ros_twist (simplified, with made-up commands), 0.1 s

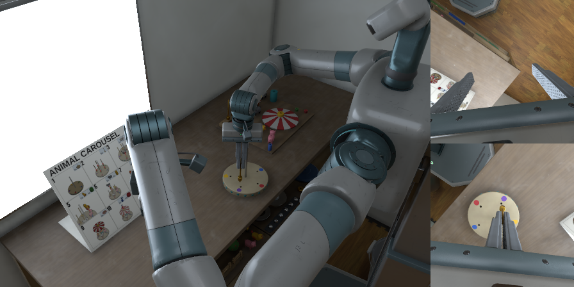R 457 -41 891, 0 0 -100, 89 47 0, 4. L 383 481 1154, 0 0 -100, -55 83 0, 128. Base. Camera 19 877 1818, 39 -67 -63, -86 -50 -1

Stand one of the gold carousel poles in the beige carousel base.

right_twist: {linear: {x: 0.001, y: -0.003, z: -0.017}, angular: {x: 0.00, y: 0.00, z: 0.00}}
right_gripper: {position: 0.000}
left_twist: {linear: {x: 0.000, y: 0.000, z: 0.000}, angular: {x: 0.00, y: 0.00, z: 0.00}}
left_gripper: {position: 0.128}
cmd_vel: {linear: {x: 0.000, y: 0.000}, angular: {z: 0.00}}
